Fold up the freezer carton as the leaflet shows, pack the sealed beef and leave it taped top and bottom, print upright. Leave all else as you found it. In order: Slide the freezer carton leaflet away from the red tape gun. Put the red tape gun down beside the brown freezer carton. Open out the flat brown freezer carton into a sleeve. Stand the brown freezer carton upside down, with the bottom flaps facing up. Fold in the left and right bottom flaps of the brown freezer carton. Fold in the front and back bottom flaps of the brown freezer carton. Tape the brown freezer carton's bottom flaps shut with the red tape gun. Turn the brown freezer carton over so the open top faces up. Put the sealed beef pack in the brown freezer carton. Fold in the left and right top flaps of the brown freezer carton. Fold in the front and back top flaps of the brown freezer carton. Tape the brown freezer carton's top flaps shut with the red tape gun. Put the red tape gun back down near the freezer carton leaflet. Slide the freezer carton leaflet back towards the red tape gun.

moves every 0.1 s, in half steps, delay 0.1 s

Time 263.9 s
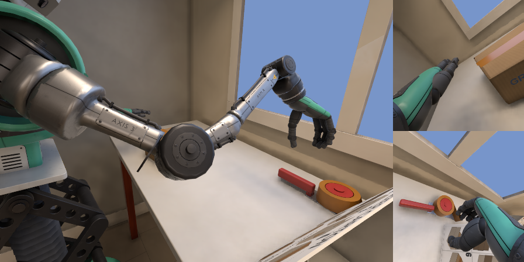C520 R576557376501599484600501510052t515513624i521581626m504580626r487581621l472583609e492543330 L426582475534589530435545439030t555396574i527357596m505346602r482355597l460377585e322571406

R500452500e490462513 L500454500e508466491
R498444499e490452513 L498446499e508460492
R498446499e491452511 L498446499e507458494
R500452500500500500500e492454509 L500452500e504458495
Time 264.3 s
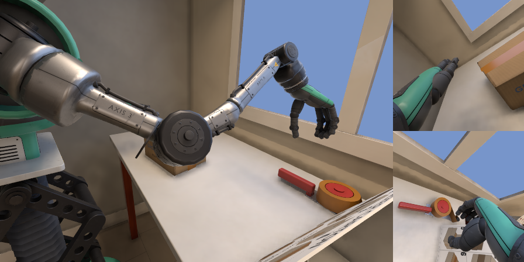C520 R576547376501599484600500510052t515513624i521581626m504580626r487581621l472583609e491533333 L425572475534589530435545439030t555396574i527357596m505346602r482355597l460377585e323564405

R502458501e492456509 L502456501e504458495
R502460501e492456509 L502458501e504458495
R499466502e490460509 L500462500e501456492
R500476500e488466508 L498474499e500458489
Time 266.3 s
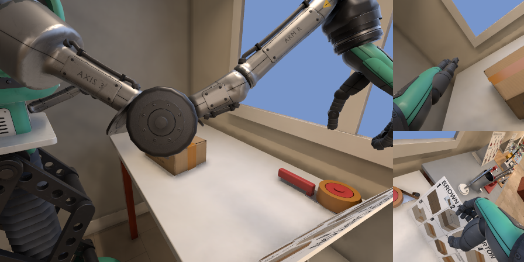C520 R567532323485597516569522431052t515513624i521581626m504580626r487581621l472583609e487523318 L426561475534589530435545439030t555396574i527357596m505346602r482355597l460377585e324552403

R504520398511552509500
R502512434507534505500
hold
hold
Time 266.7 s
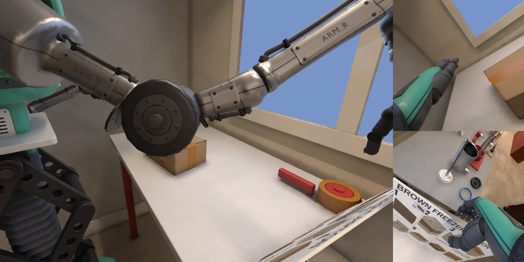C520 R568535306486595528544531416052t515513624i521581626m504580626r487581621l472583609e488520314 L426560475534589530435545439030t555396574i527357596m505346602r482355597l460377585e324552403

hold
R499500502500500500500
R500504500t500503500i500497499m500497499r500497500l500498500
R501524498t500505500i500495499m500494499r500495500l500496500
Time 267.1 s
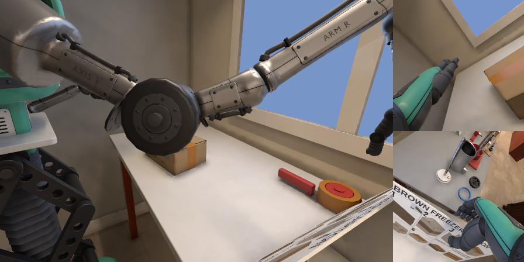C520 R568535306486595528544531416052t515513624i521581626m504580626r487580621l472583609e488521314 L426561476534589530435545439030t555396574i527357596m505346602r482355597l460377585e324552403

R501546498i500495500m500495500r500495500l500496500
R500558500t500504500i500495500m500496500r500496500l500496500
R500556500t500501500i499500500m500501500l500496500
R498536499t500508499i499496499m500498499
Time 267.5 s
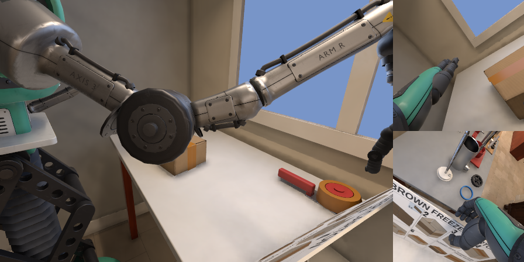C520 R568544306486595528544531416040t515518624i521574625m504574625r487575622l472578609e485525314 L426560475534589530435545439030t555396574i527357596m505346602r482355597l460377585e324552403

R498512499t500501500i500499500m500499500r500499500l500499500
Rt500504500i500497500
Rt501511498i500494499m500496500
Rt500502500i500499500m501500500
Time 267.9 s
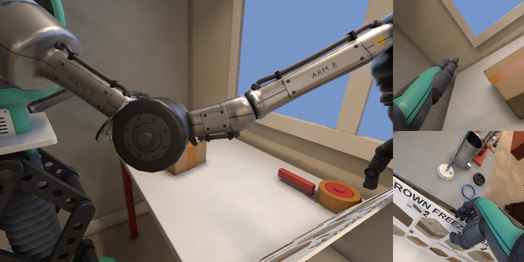C520 R568547306486595528544531416035t515522624i521572625m504573625r487574622l472576609e484526314 L426560475534589530435545439030t555396574i527357596m505346602r482355597l460377585e324552403

Rt500496501i500502501
R500498500
R498496499m500501500
hold
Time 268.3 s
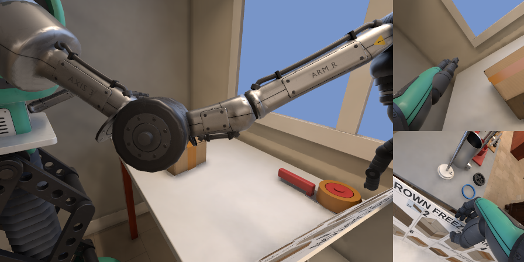C520 R568547306486595528544531416036t515522624i521573626m505573625r487574622l472576609e484526314 L426560475534589530435545439030t555396574i527357596m505346602r482355597l460377585e324552403

hold
hold
Rt500506500i500494500m500496501r500495500l500496500
hold
Rt500506500i500493500m500495500r500495500l500496500
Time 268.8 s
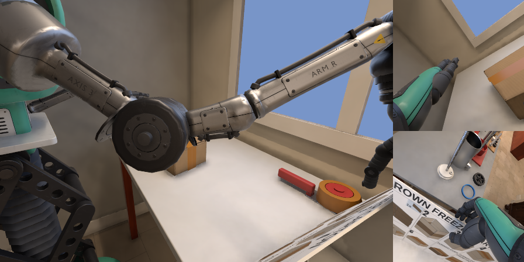C520 R568547306486595528544531416032t515524625i521570626m504571626r487571622l472574609e484526314 L426560475534589530435545439030t555396574i527357596m505346602r482355597l460377585e324552403

Rt500505500i500493500m500494500r500495500l500495500
Rt500505500i500494500m500494500r500495500l500495500
Rt500504500i500493500m500495500r500495500l500495500
Rt500504500i500493500m500494500r500495500l500494500
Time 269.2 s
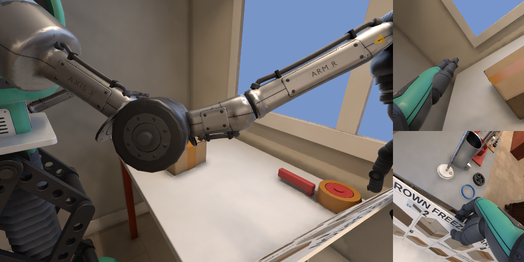C520 R567547306486595528544531416017t515530625i521562626m504564626r487565622l472568609e484526314 L426560475534589530435545439030t555396574i527357596m505346602r482355597l460377585e324552403

Rt500505500i500493500m499494500r500495500l500494500
Rt499505500i500493500m499494500r500495500l500494500
Rt499505499i500497499m500494499r500495500l500494500
R500500500t500505500i500498499m500494500r500495500l500494500
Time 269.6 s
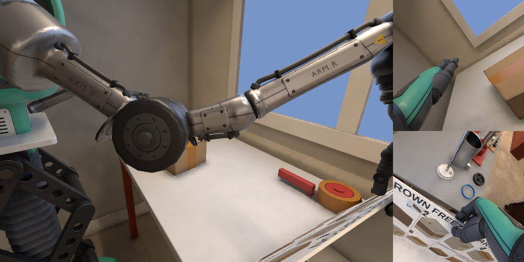C520 R568547306486595528544531416005t515536625i521555627m504557626r487559622l472561609e484526314 L426560475534589530435545439030t555396574i527357596m505346602r482355597l460377585e324552403

Rt500505500i500499499m500494500r500495500l500494500
Rt501504498i500494498m500500499r500492500l501492500
Rt501512495i500490497m500500498r500492500l501493500
Rt502519491i499487495m501498497l501498499
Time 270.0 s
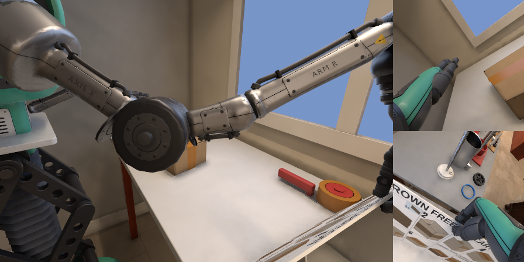C520 R568547306486595528544531416001t515536625i521551626m504553625r487551622l472553610e485526314 L426560475534589530435545439030t555396574i527357596m505346602r482355597l460377585e324552403

Rt503523491i499490496r501496498l501498499
Rm500497499r501495498
R495496507500492500500t502521492i498489496l500499500
R485494520500478500500l501498499
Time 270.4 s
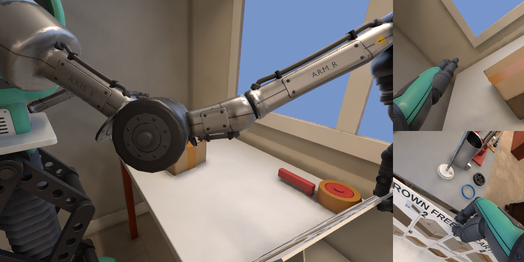C520 R568547306486595528545531416000t515537624i522550626m504551623r487550623l472552610e484526314 L426560475534589530435545439030t555396574i527357596m505346602r482355597l460377585e324552403

R475494537498466499500
R470496555497462501500
R468500565499462502500
R468500569500462500500
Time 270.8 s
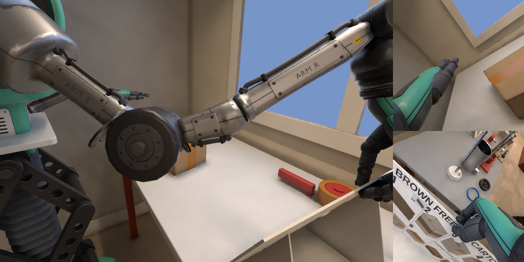C520 R563546314480595523563531428000t516537624i520551626m504550623r487547622l473550609e481531315 L425560475534589530435545439030t555396574i527357596m505346602r482355597l460377585e324552403

R471502568500460500500t500520492i500487495r501499499
R477500564500460500500e488514503
R482500558500462500500
R486498553500462500500
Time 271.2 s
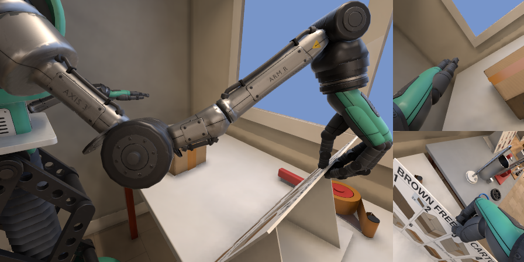C520 R557546328474595517580531448000t516537624i520551626m504550623r488547622l473550609e478535316 L426560476534589530435545439030t555396574i527357596m505346602r482355597l460377585e324552403

R489498552500460500500
R493498553500460500500
R494498554500462500500t499520492i499488495r499500500
R496498555500462500500
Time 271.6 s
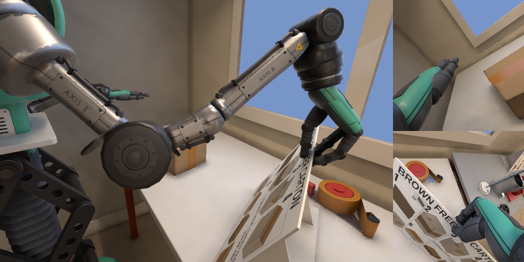C520 R555546338470595509591531472000t516537624i521551626m504550623r488547621l473550609e478535319 L426560475534589530435545439030t555396574i527357596m505346602r482355597l460377585e324552403

R499498554500462500500
R501500555501462498500r501498499
R501500555501462498500
R503500554501462498500
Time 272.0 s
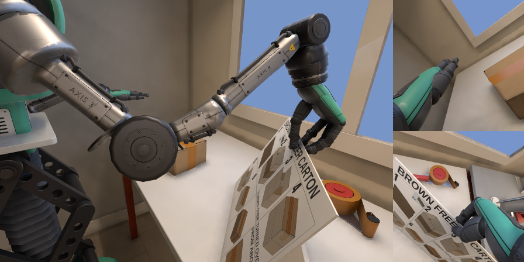C520 R555546349469595500595531497000t516537624i520551626m504550623r487546621l473550609e479534322 L426560475534589530435545439030t555396574i527357596m505346602r482355597l460377585e324552403

R509500550501462498500
R516498548503460499500
R520500545501460498500t498520492i500489496
R522500544501462498500
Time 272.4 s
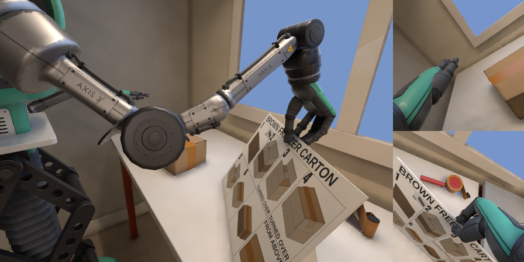C520 R557546359469595492592532524000t516537624i520551626m504550623r488546621l473550609e483530326 L426560475534589530435545439030t555396574i527357596m505346602r482355597l460377585e324552403

R521502542501462498500
R520504539501464498500
R514506530501472498500
R506504516
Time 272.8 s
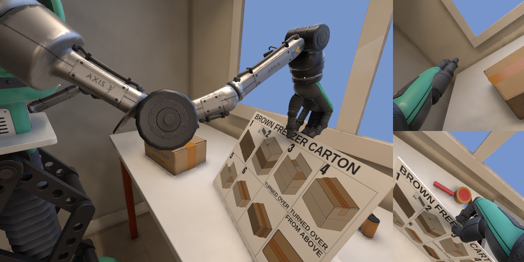C520 R562547368472595484583532546000t516537624i521551626m504550623r488546621l473550609e486525330 L426560476534589530435545439030t555396574i527357596m505346602r482355597l460377585e324552403

hold
hold
R503496499501490498500
R504492500500480500500t497520492r500499500
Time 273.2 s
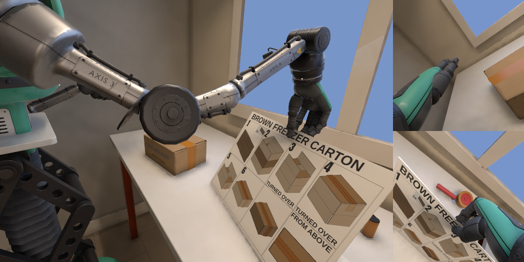C520 R562547369473595484581531549000t516537624i521551626m504550623r488546621l473550609e486525330 L425560475534589530435545439030t555396574i527357596m505346602r482355597l460377585e324552403

R507492499501474498500
R504496500501474498500
R504504500501474498500
R504506500500476500500
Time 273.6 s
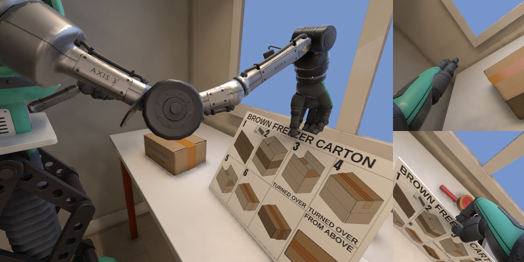C520 R563547368477595479572531563000t516537624i521551626m504550623r488546621l473550609e488523330 L426560476534589530435545439030t555396574i527357596m505346602r482355597l460377585e324552403

R503504499
R501502498503494499500
Rt496519492
hold
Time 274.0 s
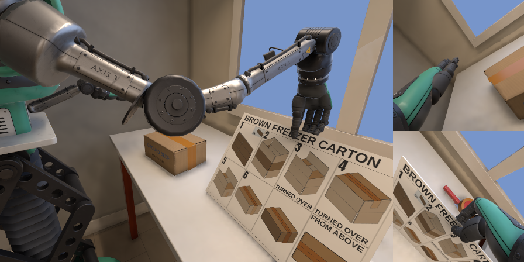C520 R564547368478595478566531569000t516537624i521552626m504550623r488546621l473550609e488522330 L425560476534589530435545439030t555396574i527357596m505346602r482355597l460377585e324552403

R500502500500500500500t496515495i500491497
R500500500t499505499i500497499
R500498500t500499500i500501500m500501500r500501500
R500496500m500502500r500502500l500502500
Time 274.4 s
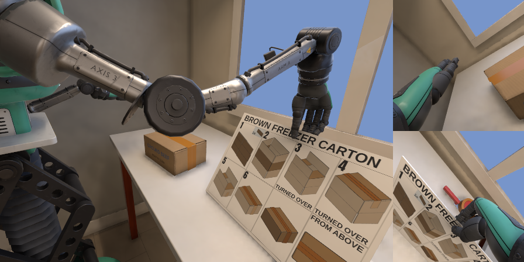C520 R564547368478595478566531568000t517536625i521552626m504550623r488546621l473550609e488522330 L426560476534589530435545439030t555396574i527357596m505346602r482355597l460377585e324552403

R500486500t499499499i499503500m500503500r500503500l500503500
R498444499t499499499m500503500r500503500l500504500
R493404497502500496500t499496500i500509500m500506501r500507500l500506500
R468404489508500486500t499489500i500517498m500512502r500519502l499511500
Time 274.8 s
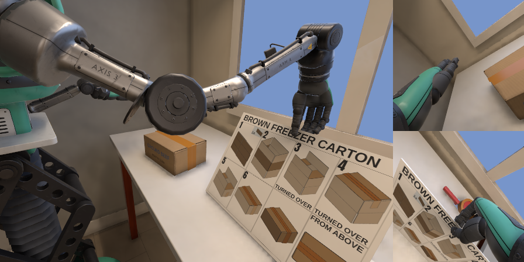C520 R564540368479595478566531569004t516534624i520552626m504553623r488549621l473554609e490519331 L426560475534589530435545439030t555396574i527357596m505346602r482355597l460377585e324552403

R440432479515500476500t499485501i500520499m500517502r500522501l498517501
R417456469520500469500t499484500i500519499m500515501r500521500l499520501
R403464461524500464500t500490500m500514501
R405474462524500464500t500496500i501505500m500508500r500507499l501509499
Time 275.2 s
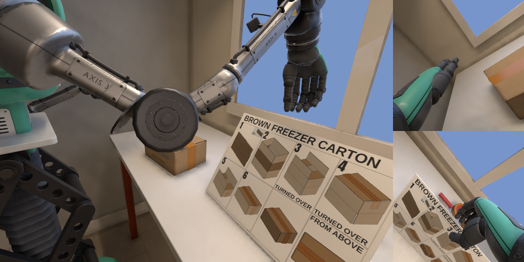C520 R552527364497599489570510571040t515517625i520575625m504571625r488573622l472574610e480533320 L426561476534589530435545439030t555396574i527357596m505346602r482355597l460377585e324552403

R438486476514500478500
R477496492
Rl500501500
hold
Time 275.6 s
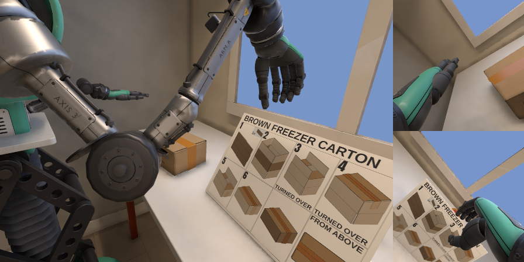C520 R542524360512599497570494571047t515515625i521578625m504577625r488578621l473580609e473539316 L425560475534589530435545439030t555396574i527357596m505346602r482355597l460377585e324552403

hold
hold
hold
hold
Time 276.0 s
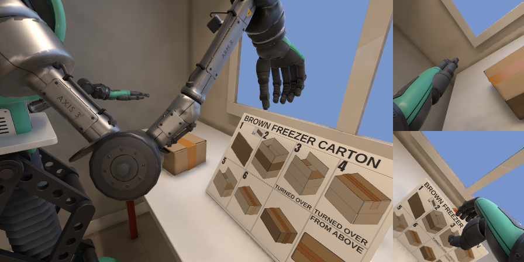C520 R542524360511599497570494571047t515515625i521578625m504577625r488578621l473580609e474539316 L426560475534589530435545439030t555396574i527357596m505346602r482355597l460377585e324552403

R500500500
hold
hold
hold
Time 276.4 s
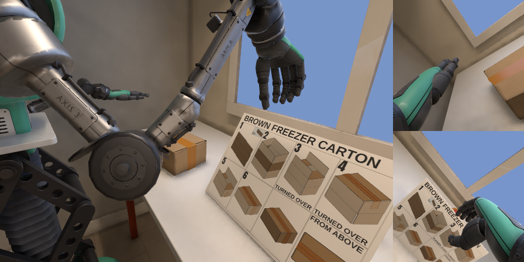C520 R542524360511599497570495571047t515515625i521578625m504577625r488578621l473580609e473539316 L426560476534589530435545439030t555396574i527357596m505346602r482355597l460377585e324552403

hold
hold
hold
hold
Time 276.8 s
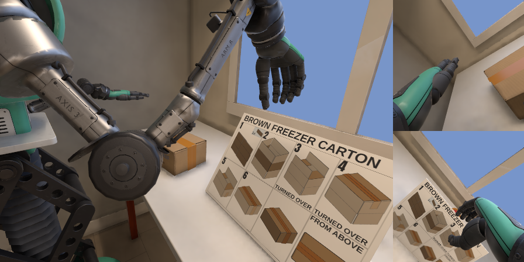C520 R542524360511599497570494571047t515515625i521578625m504577625r488578621l473580609e473539316 L426560475534589530435545439030t555396574i527357596m505346602r482355597l460377585e324552403

hold
hold
hold
hold
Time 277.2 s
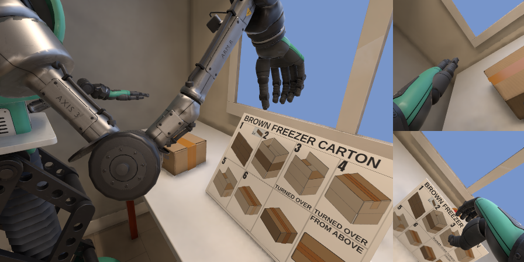C520 R542524360511599497570495571047t515515625i521578625m504577625r488578621l473580609e473539316 L426560475534589530435545439030t555396574i527357596m505346602r482355597l460377585e324552403

done
